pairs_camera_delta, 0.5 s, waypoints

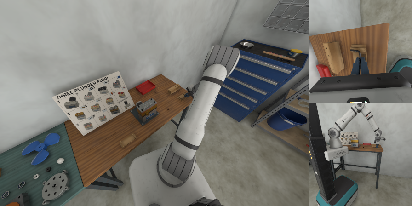R 283 -66 925, -32 28 90, 56 83 -6, 4. Base. Head -20 49. Camera 1484, 0 -66 -75

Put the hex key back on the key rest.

position x=-1 y=+6 z=+7 rotation rx=+0.0 ry=-0.4 rz=-0.3 grip=-4
